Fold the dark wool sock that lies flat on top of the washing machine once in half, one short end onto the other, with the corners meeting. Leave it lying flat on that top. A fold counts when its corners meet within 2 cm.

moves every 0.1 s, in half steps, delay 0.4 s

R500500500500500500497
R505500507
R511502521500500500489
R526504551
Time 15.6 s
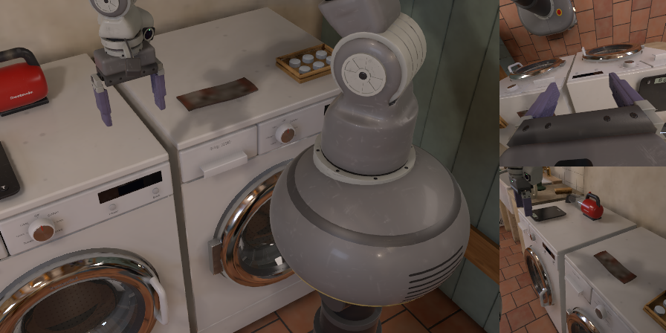C539 R445645468500600500415500448094e500523459

R543508584498500502482
R558512612
R566516627498502502491
R569518633498502502500
R569520633498502502492
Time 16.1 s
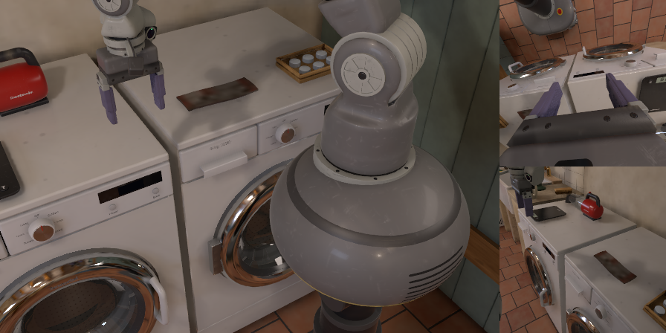C539 R446646471500600500415500448083e500523460

R570522635
R570524635501502504492
R569526633
R571528633501502504492
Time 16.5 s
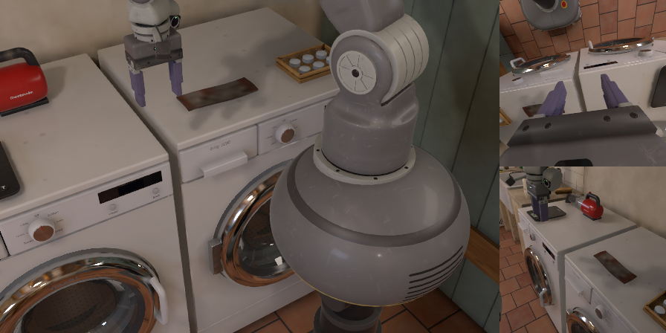C539 R456648491499600499415498448058e507524472

R569528633
R569532633498500502491
R569536631498500502500
R569538631498500502495
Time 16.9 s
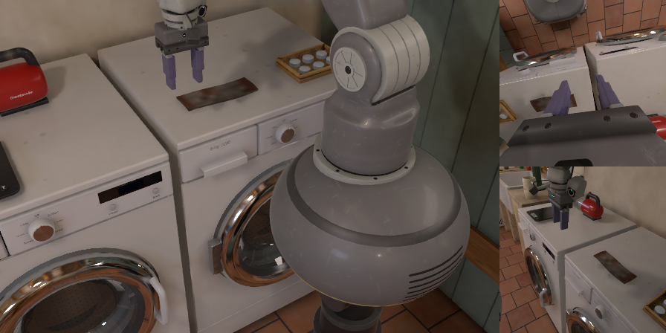C539 R467652511497600498414496449042e513528483

R569542631501502504500
R567546629501502504500
R566552627
R566558625500502502500
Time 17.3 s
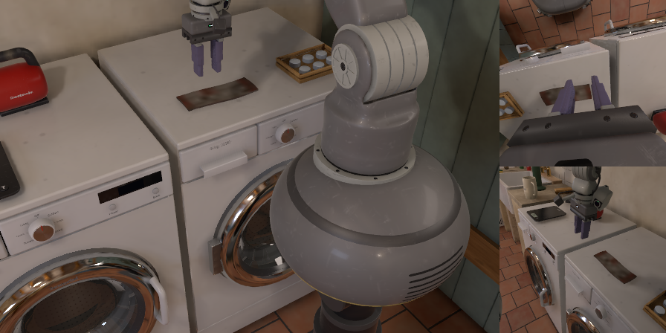C539 R476656528496600497414495449033e517533492

R563564622500502502500
R561572618501502504500e544602572
R555578607
R549582594
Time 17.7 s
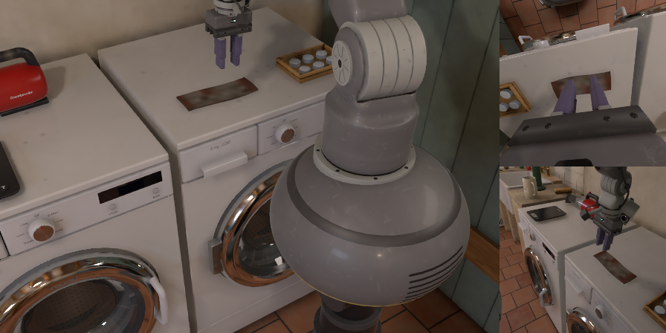C539 R486663548494600496414493449028e524543504

R537574571
R524558549
R513538528
hold
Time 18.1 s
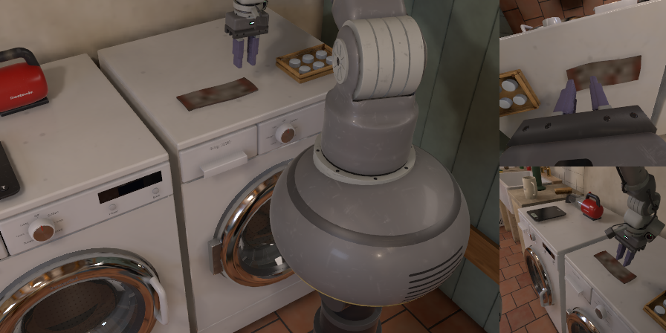C539 R496673566493600495414492450028e530557515

R501508506500500500500
hold
hold
R500500500
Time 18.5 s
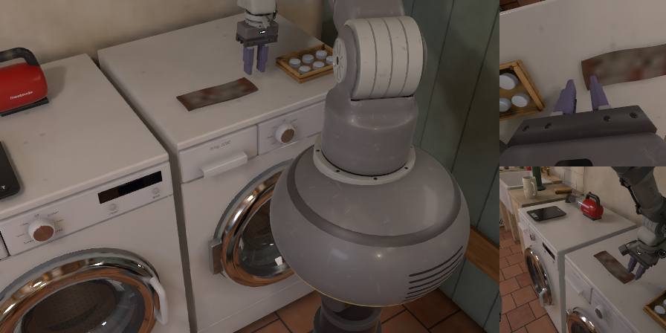C539 R501683576493600495414491450028e533569520

hold
R498502498
R495506495
R491512491
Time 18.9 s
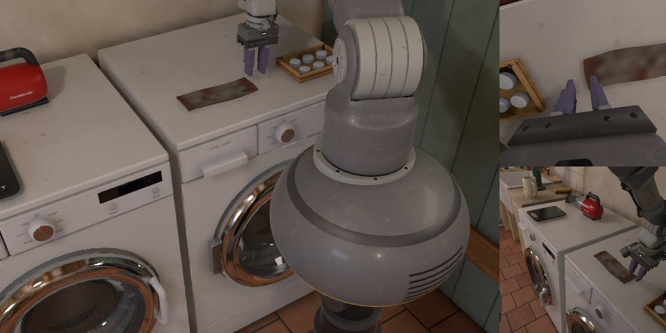C539 R501684576493600495414491450028e533571521

R486520488
R484526488
R486530488
R488528490
R493524493
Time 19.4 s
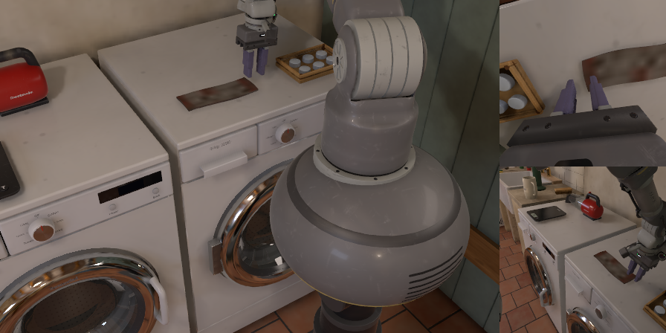C539 R500686576493600495414491450028e532571521

R497516496
R500512498
R500510500
R500510500
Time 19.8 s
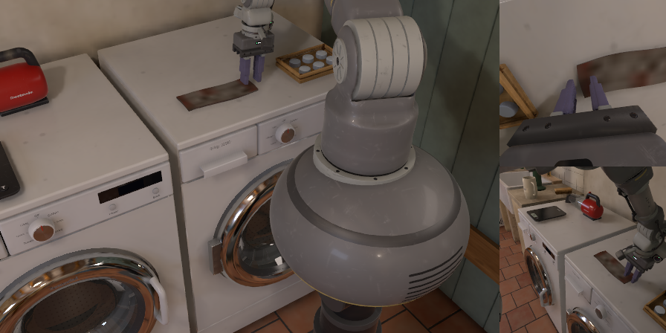C539 R498690574493600495414491450028e530574521

R500510500
R500510500502500500495
R500508498
R498508498500500500489
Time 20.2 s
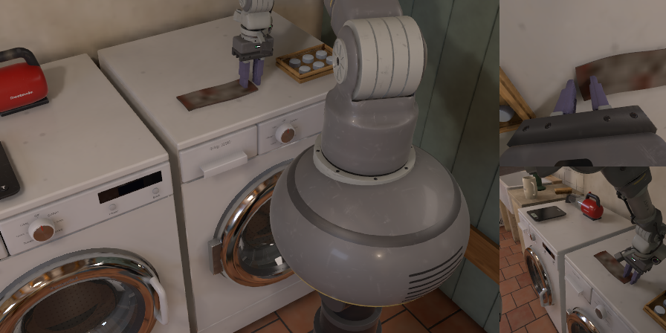C539 R498692574493600495414491450028e530575522

R495506497
R493506495500500500494
R493506495
R493506495500500500497
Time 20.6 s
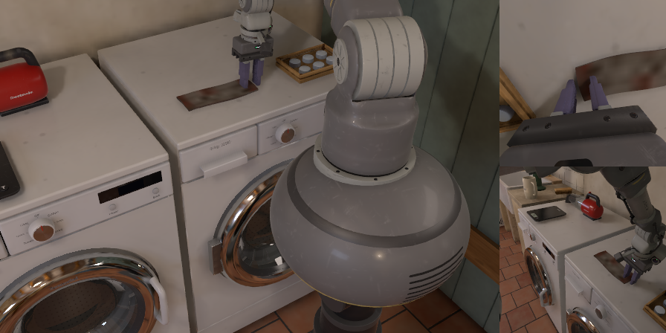C539 R498692574493600496414492450018e530575522

R493506495
R493508495500498500495
R491506493
R491506493
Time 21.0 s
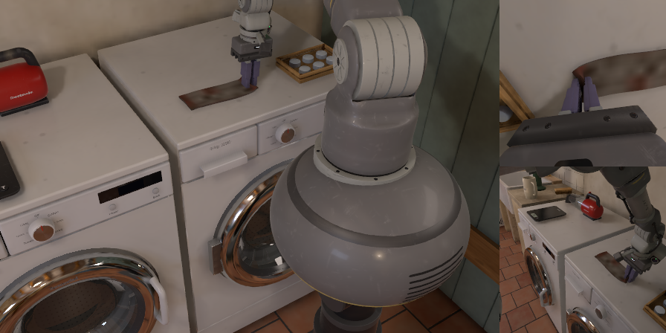C539 R497692573492600496414491450007e529575522

hold
hold
hold
R500500500
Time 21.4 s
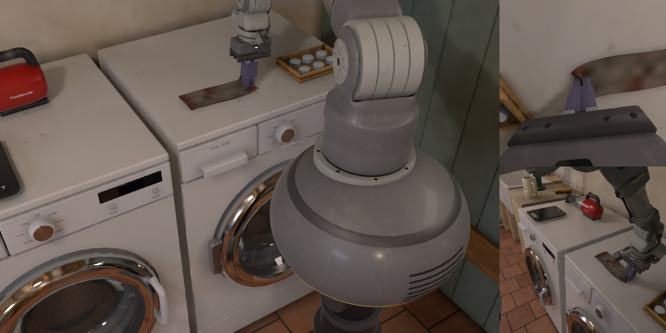C539 R496692573492600496414492450004e529575521

R498496498500500498500
R495488495501500496500
R486468490503500493500
R477446485506500489500
R460432478510500484500
R444430466511500482500
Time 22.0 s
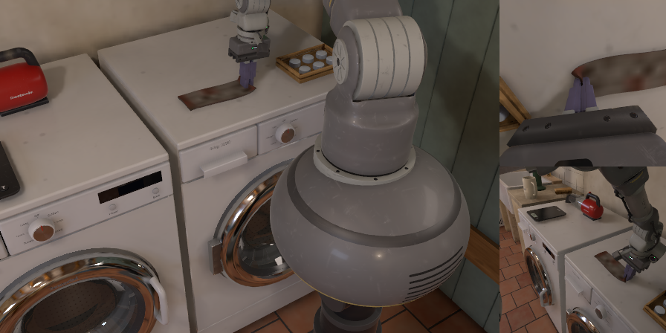C539 R495692573492600496414492450004e528574521

R426446457511500480500
R413464449511500478500
R407488446511500478500
R402508444513500478500
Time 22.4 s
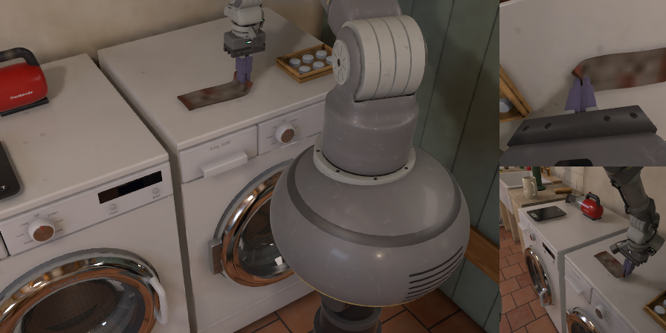C539 R493686571497600499414496450004e524568518

R405524446513500478500
R409534447513500478500
R420536454511500480500
R433536460510500484500
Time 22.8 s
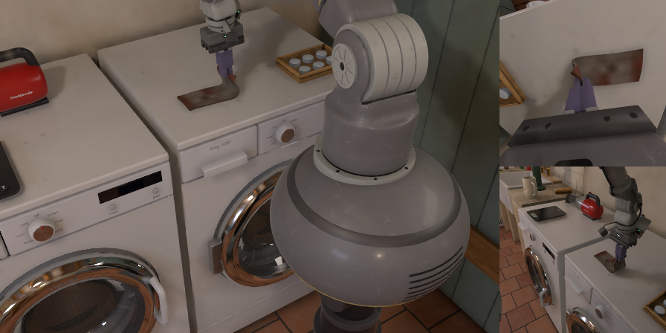C539 R481679564507600504414508450004e510562510

R451528469508500489500
R466520479
hold
R491506495
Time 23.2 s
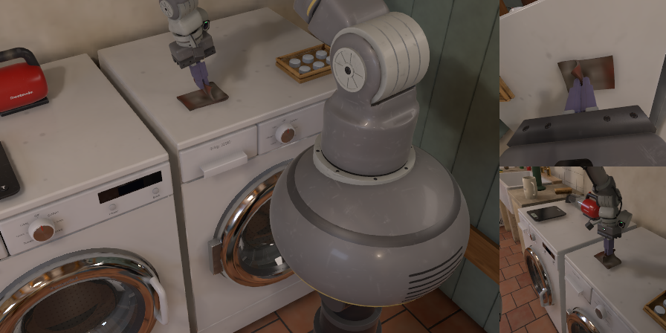C539 R467683557518598510416521451004e493567503

hold
hold
R500500500500500498500
hold
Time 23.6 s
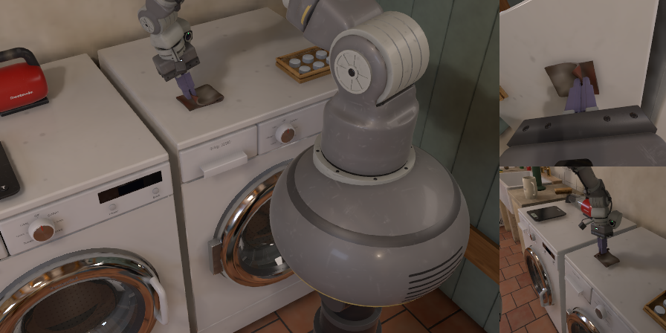C539 R460687553523596513417527452004e486572498

hold
hold
R502498500500500500524
hold
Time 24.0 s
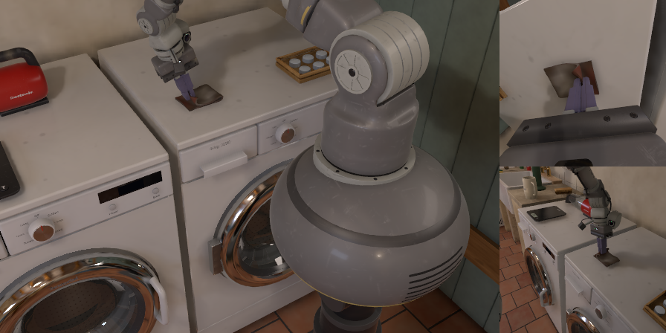C539 R460688553523596513417527452004e486572498

hold
hold
hold
hold
R498498498
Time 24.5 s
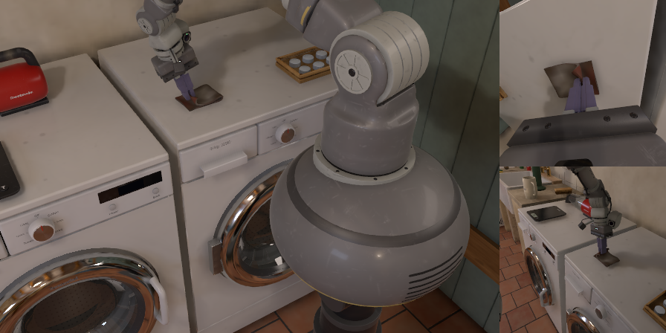C539 R460688553524596513417527451010e486572499

R495490497
R491478491500500500524
R488452488
R487426484500500500540
R495408483500500500540
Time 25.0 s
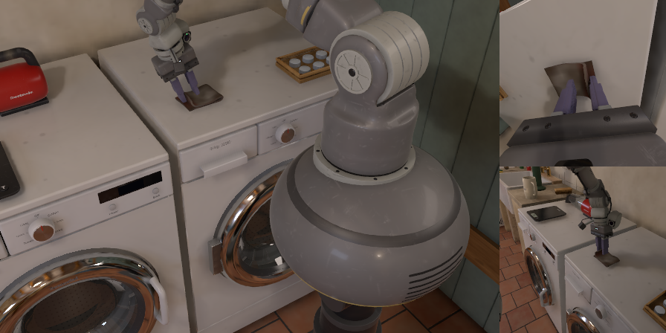C539 R460687553524596513417527452028e486572498

R509400478500500500540
R521406477500500500539
R529418475
R527438478
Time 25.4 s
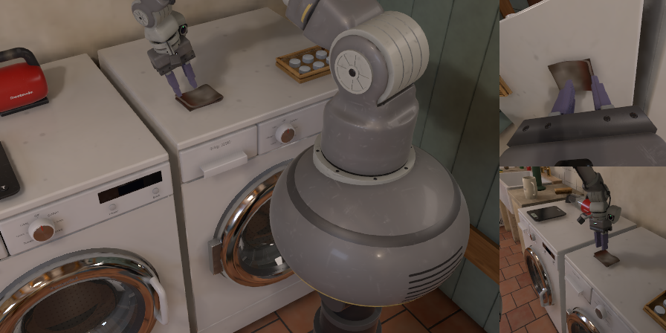C539 R458680551523596513417527452044e486568497

R522458482
R515476490
hold
hold
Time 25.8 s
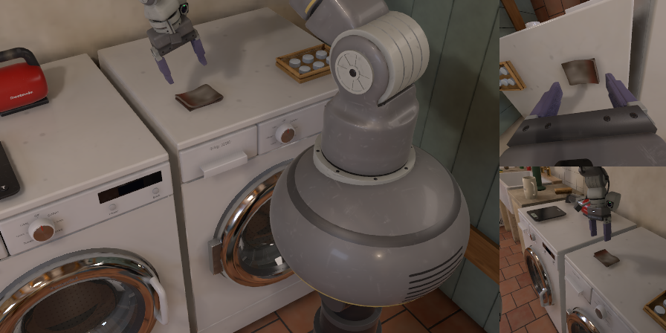C539 R461667547523596514417527451092e489556492

hold
hold
hold
hold
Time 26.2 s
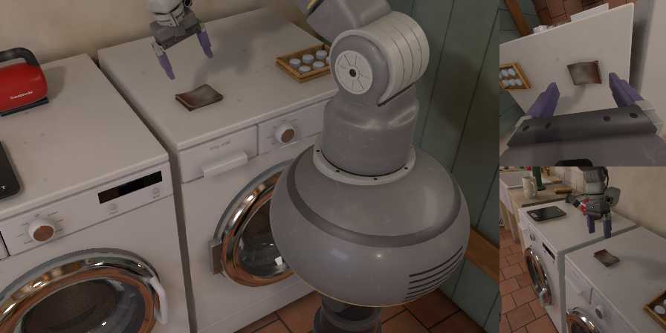C539 R463663546523596514417527451094e491550490

hold
hold
hold
hold
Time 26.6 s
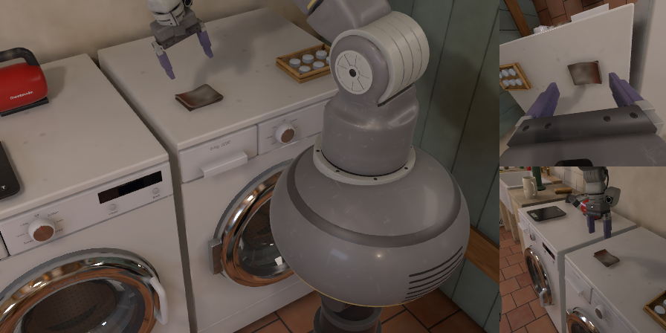C539 R463662546523596513417527451094e491550490

hold
hold
hold
hold
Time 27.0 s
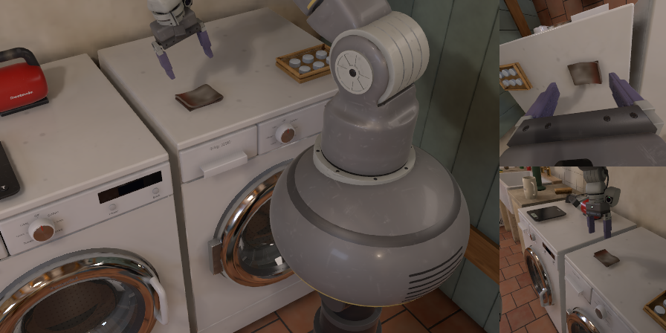C539 R463662546523596513417527451094e491550490

done
